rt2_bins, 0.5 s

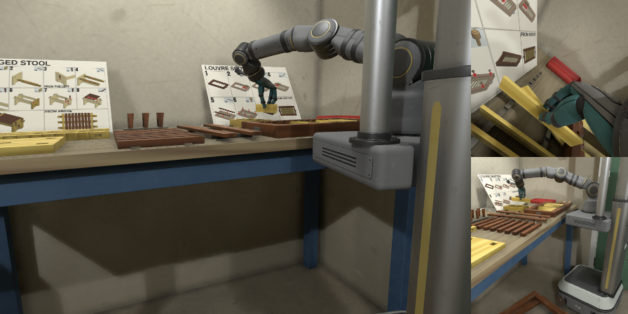R 584 212 888, 16 1 -99, 21 -98 3, 2, tips 13 32 105, 18 46 106, 3 46 106. Base. Camera -605 500 893, 98 -13 -17, -14 -99 -2

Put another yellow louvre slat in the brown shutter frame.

0 127 126 128 129 128 128 255 128 128 128 128 128 128 128 128 128 128 128 128
